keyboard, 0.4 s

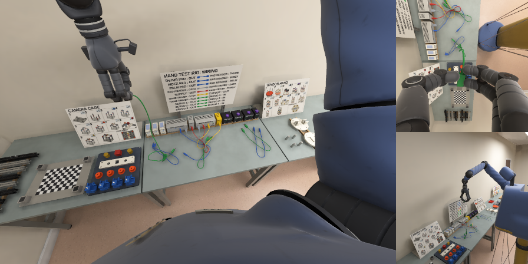R -251 286 388, 0 100 0, 14 0 -99, 7, tips 0 -17 158, 15 11 160, -15 14 160. Base. Head -12 52. Camera 875, 0 79 61, 100 0 0

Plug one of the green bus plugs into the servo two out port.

> d7 f22 w11 e14 x7
